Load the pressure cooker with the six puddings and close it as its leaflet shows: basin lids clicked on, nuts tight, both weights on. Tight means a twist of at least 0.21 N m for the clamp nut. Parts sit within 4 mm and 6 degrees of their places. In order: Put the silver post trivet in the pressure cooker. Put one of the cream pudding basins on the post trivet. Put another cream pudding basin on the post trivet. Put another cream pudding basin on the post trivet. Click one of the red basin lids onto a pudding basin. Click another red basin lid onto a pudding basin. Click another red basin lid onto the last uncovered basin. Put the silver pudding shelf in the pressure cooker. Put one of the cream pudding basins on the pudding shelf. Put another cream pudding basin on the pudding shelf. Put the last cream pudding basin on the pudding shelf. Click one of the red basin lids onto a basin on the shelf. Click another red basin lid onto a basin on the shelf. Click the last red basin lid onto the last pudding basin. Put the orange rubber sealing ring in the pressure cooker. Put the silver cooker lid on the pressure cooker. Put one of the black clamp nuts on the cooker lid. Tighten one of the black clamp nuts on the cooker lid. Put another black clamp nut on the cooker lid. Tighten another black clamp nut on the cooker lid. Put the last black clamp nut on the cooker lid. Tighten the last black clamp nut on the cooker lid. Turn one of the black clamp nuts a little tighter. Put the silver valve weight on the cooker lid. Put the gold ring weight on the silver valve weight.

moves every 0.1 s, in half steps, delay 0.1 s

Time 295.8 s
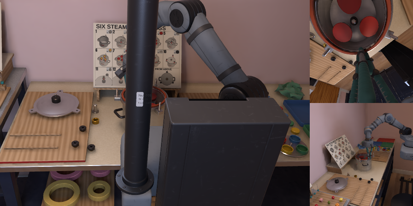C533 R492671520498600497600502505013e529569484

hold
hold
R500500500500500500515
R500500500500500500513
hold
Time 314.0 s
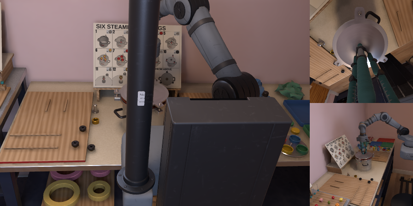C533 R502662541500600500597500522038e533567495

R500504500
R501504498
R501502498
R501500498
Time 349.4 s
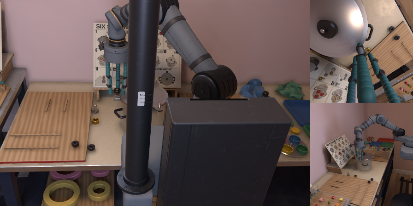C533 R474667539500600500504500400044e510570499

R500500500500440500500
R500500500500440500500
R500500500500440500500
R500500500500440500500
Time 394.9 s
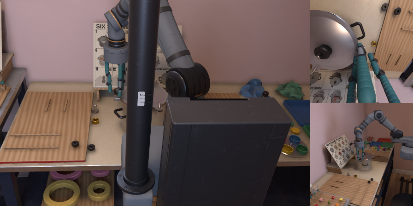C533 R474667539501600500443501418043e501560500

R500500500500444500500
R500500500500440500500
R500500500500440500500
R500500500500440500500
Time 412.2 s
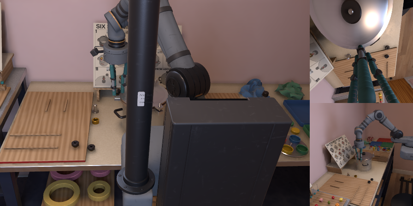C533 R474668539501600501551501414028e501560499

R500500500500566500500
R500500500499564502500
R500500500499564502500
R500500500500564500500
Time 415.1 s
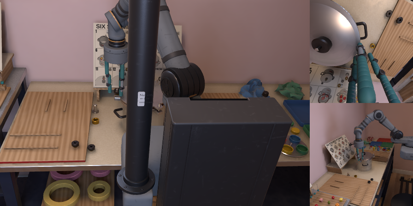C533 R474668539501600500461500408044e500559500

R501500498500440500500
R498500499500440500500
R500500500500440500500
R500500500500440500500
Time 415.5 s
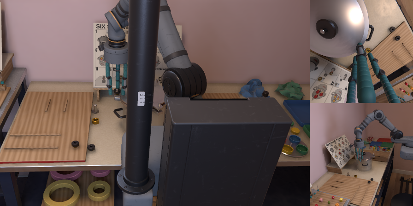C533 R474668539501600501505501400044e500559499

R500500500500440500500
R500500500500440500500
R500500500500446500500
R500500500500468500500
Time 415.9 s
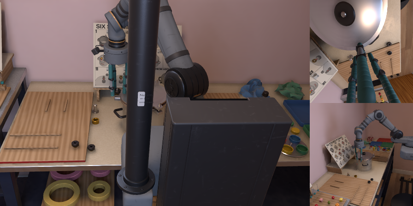C533 R474668539501600501549501413044e501559499

hold
hold
hold
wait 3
R499500502500500500460
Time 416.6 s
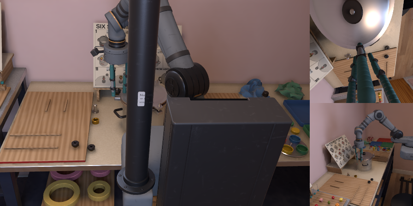C533 R474668539501600501556501417044e501559499

R500500500500500500460
R500500500500500500460
R500498500500500500463
hold
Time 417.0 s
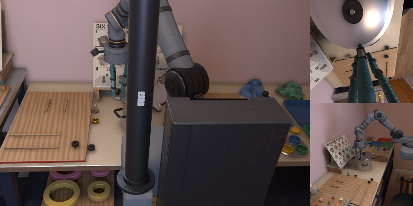C533 R474668539501600501556501417030e501560499

hold
hold
hold
hold
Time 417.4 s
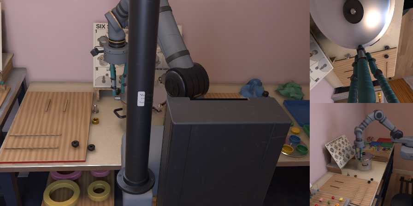C533 R474668539501600501557500418029e501560499

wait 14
R500498500500502500500
R500498500500510500500
R500498500500518500500
R500498500500522500500
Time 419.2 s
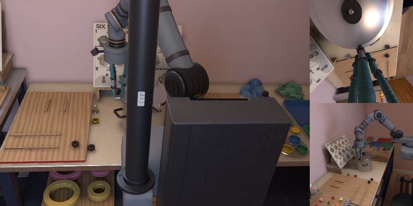C533 R474668539501600501553500415029e501560500

R500498500500522500500
R500500500500498500500
hold
hold
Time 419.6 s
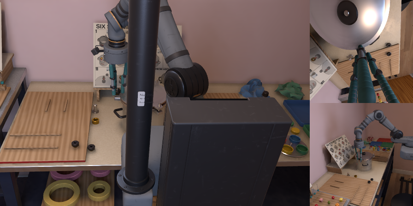C533 R474668540501600501549500413029e501560500

hold
hold
R500500500500498500515
hold
hold
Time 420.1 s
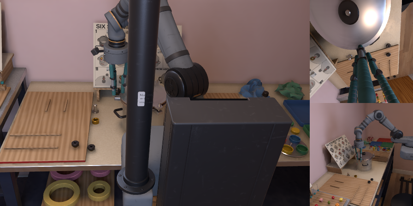C533 R474668539501600501550500413032e501560500

hold
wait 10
R500500500500500500477
hold
hold
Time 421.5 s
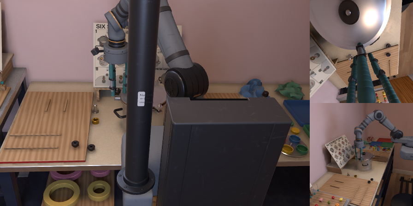C533 R474668540501600501550500413044e501560500

hold
hold
hold
hold
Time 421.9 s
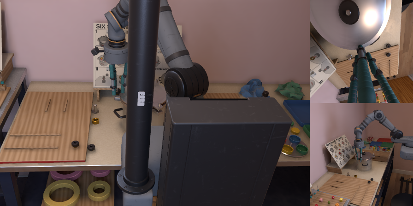C533 R474668540501600501550500413029e501560500

hold
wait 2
R500500500500460500500
R500498500500420500500
R500500500498406499500
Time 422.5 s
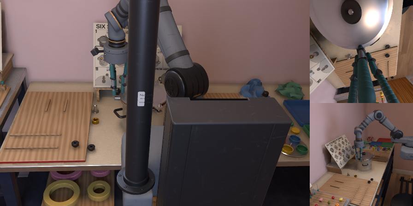C533 R474668540501600501560500420029e501560500

R500500500498404499500
R500500500498404499500
R500500500500404500500
R500500500500404500500
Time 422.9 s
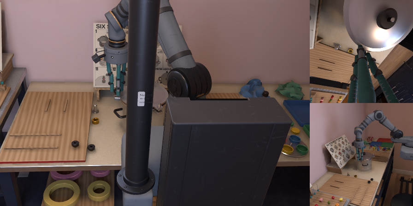C533 R474668540501600501598500480029e502560500

R500500500499404497500
R500500500499404497500
R500500500499404497500
R500500500498404499500
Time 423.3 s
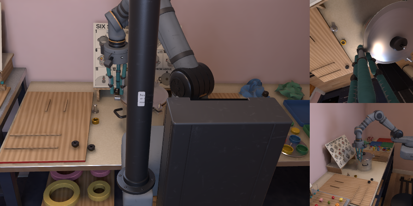C533 R474668540501600501586499551029e503561500

R500500500498404499500
R500500500501404498500
R501500498501404498500
R501500498499404497500
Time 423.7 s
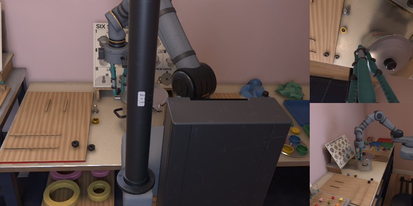C533 R474668540500600501530499596029e504561500

R501500498499404497500
R499500497499404497500
R499500497499406497500
R501500498499406497500
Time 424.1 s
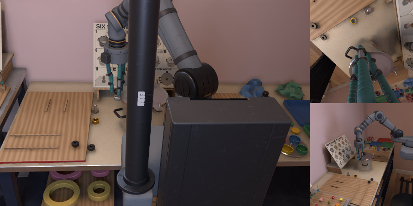C533 R474668539500600501458499591029e505562500

R501500498499410497500
R501500498499444497500
hold
R501500498500498500490
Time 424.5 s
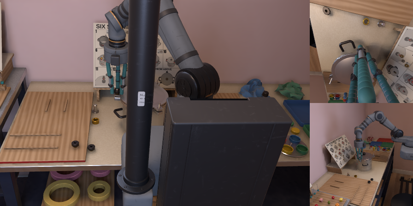C533 R474668539500600501414500551029e505562500

hold
hold
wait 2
R501500498500502500515
R501500498500502500514
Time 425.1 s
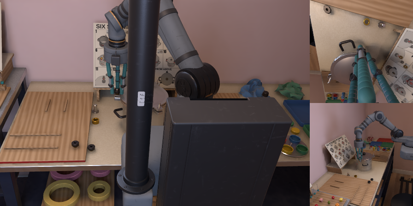C533 R474668539501600501413500550029e505562500

hold
R500500500500500500500
hold
hold
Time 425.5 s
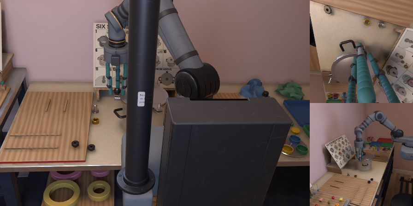C533 R474668539501600501414500550043e505562500

hold
hold
R500482500
R500466500
R496458498
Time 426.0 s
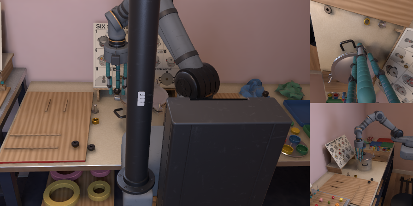C533 R474666539501600501414500550043e505562499

R494458495500502500500
R486470487500512500500
R480486477500524500500
R474498470500532500500
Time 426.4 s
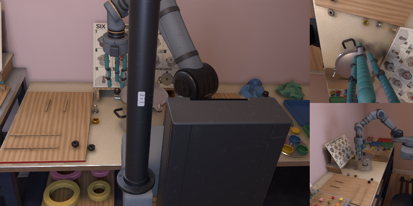C533 R472658538500600501416500554043e506558496

R472504466500534500500
R469506463500534500500
R469504463500534500500
R469506463500532500500
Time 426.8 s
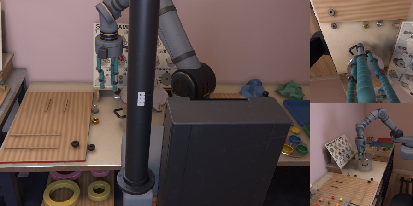C533 R466658531501600501432499573043e502557493

R468508465500532500500
R470510466500534500500
R471512468500534500500
R473514469499534502500
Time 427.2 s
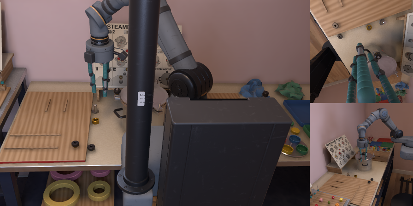C533 R459660523501600501453499588043e497556489

R474518467499534502500
R473520469500532500500
R471524468500532500500
R471530468500534500500
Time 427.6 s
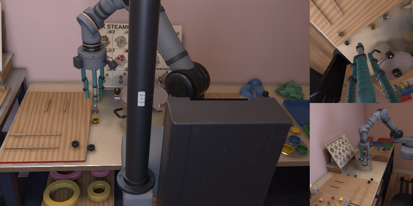C533 R453663516501600501477499597043e492557486

R473532469500534500500
R474536470501534503500e478520494
R476540471501534503500
R480540473499534502500
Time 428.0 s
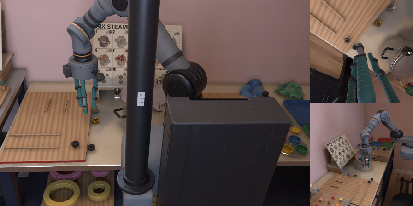C533 R446671509501600501504499600043e486561485

R478542472499532502500
R475544473500532500500
R475542473500534500500
R475542474501534503500
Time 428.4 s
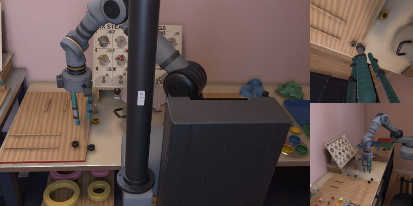C533 R442680503501600501529499596043e479566483

R476542475501532503500
R485542484500520500500
R493542492500508500500
R496536498
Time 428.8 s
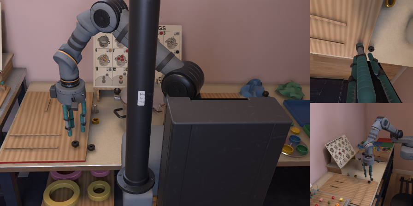C533 R437690498502600501549499587043e472572482

R498526499
R500514500
R500504500
hold
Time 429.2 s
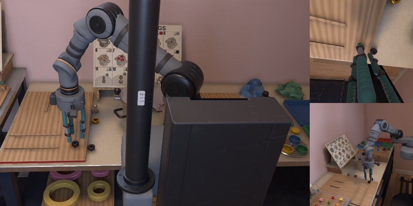C533 R436696498501600501550499586043e470576483

hold
R500514500
R499528502500502500497
R498534504
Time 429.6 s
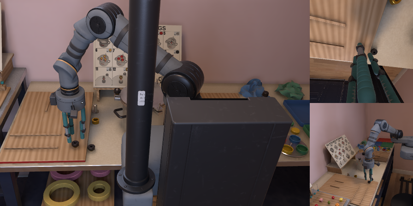C533 R436697498501600501550499587043e469577483

R499532502
R500528500
R500522500
R500512500
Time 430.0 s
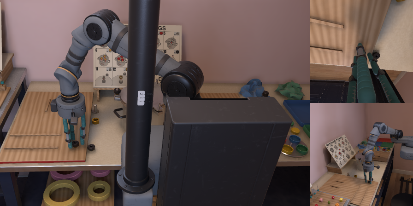C533 R436704498501600501551499586040e467582484

hold
hold
R500500500500500500484
R500500500
hold
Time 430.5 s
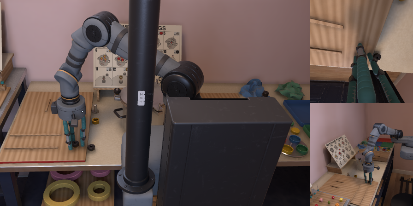C533 R436706498501600501551499586039e466583484

hold
hold
hold
R500500500500500500495
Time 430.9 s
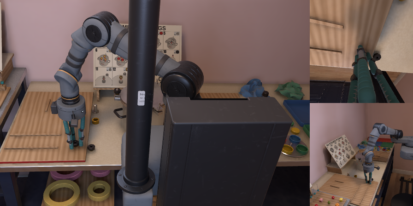C533 R436706498501600501551499586028e466583484

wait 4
R500482500
R500464500
R500454500
R502450501500500500500
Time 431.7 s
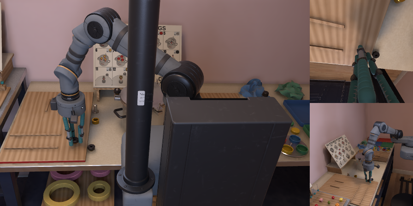C533 R436701498501600501551499586028e468580484

R505444504
R507440508500504500500
R513430511500508500500
R516420512498508499500
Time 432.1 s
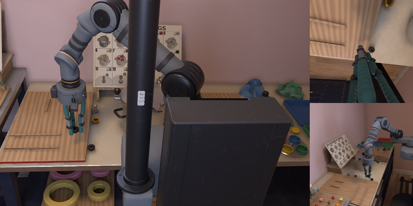C533 R437688499500600501553499585028e473571482

R519416511499508497500
R518414513499510497500
R519414516500510500500
R524416520500510500500
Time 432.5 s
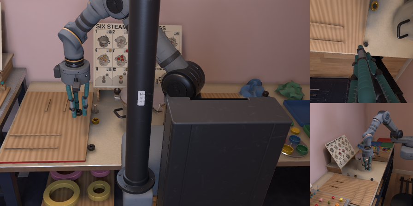C533 R441669502500600501558499581028e482560481

R534424527499512497500
R541432535499512497500
R549446541500510500500
R556460549500508500500
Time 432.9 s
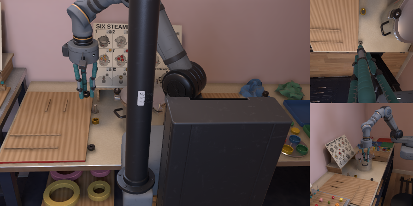C533 R449652508500600501565500576028e493552480

R562476556498508499500
R563490559498508499500
R564498560501508498500
R564500560501508498500
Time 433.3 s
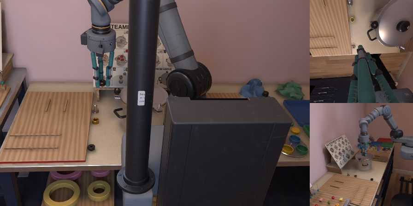C533 R463648520500600500569500572028e503550484

R565500558500508500500
R566502556502508501500
R566502556503508499500
R566500556501506498500
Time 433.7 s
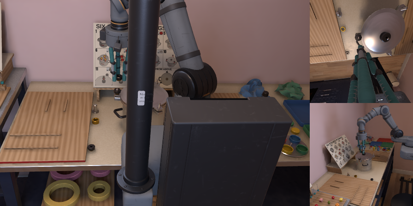C533 R478648533500600500574500568028e511551490

R565500558500506500500
R567500559500508500500
R570500558500508500500
R568502557502506501500
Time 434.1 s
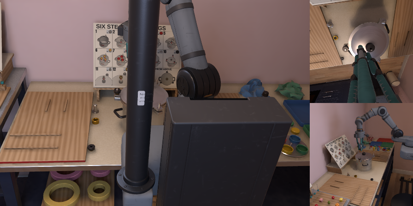C533 R493648546500600500577500564028e518553496

R565502558503508499500
R565502558501508498500
R562502556500506500500
R555504551502506501500
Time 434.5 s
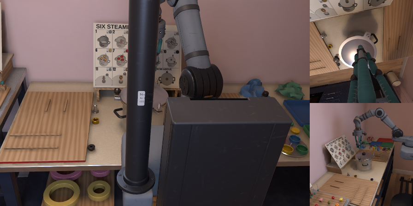C533 R508648558500600500580500559028e525557504

R542512538
R528518525503504499500
R514522513
R505522504
